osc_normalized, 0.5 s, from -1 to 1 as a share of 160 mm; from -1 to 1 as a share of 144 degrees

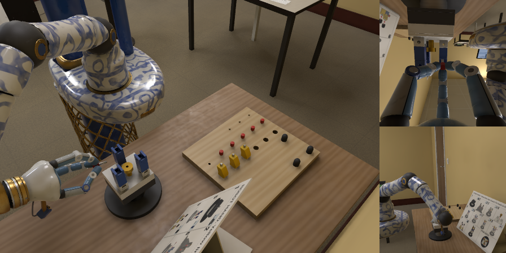R 408 -231 168, -3 94 -33, -88 13 45, 7, tips 0 -13 146, 12 7 146, -6 4 144. Base. Camera 873 -322 704, -54 45 -71, 66 75 -2

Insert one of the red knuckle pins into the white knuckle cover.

[-0.006, 0.091, -0.174, 0.004, 0.012, -0.003, 1.00, 0.000, 0.000, 0.000, 0.000, 0.000, 0.000, 0.000, 0.000, 0.000, 0.000, 0.000, 0.000]
